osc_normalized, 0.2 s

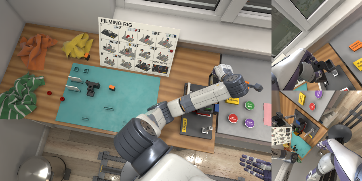R 365 -130 278, -47 88 4, 19 15 -97, 96, tips 15 -12 123, 21 106 124, 4 106 125, -13 107 122, -28 104 102. L 575 185 221, -1 3 -100, -78 -62 -1, 12, tips 15 -29 124, 16 -66 125, 7 -45 62, -10 -42 56, -22 -42 51. Base. Camera 38 188 1139, 21 23 -95, 74 -68 0

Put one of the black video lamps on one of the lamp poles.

[0.000, 0.000, 0.000, 0.000, 0.000, 0.000, -1.00, 0.000, 0.000, 0.000, 0.000, 0.000, 0.000, 0.000, 0.000, 0.000, 0.000, 0.000, 0.000, 0.000, 0.000, 0.000, -0.002, 0.002, -0.026, 0.033, 0.013, -0.009, 1.00, 0.000, 0.000, 0.000, 0.000, 0.000, 0.000, 0.000, 0.000, 0.000, 0.000, 0.000, 0.000, 0.000, 0.000, 0.000, 0.000, 0.000, 0.000]
